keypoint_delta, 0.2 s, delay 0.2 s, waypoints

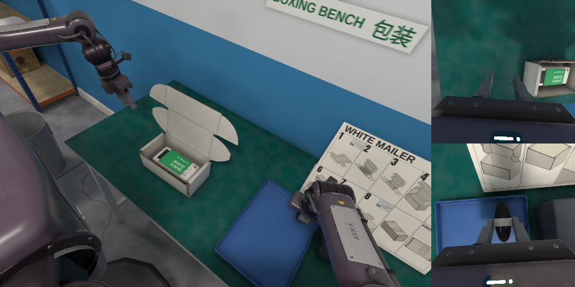R 351 683 344, 26 91 33, 80 -1 -60, 37. L -270 571 692, 30 95 -1, 77 -25 -58, 40. Base. Camera 732, 7 74 67, 100 -9 0

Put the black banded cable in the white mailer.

R500456499505500499497501503 L499500500500499499500499499 B500500500
